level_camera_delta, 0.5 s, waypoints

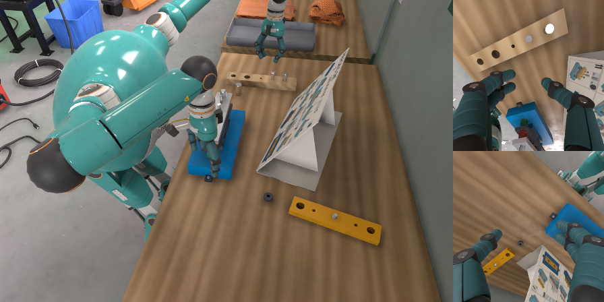R -56 570 541, 0 100 0, -43 0 90, 86, tips 0 -52 145, 12 51 147, -12 51 147. L 157 619 1120, -5 100 -1, 80 3 -60, 41, tips 0 29 145, 12 -28 147, -12 -29 147. Base. Camera 784, -1 71 70, 100 1 0

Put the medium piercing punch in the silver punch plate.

R500500500500500500501t500500500i500500500m500500500 L534556550500510500500t500500500i500500500m500501500 B500500500
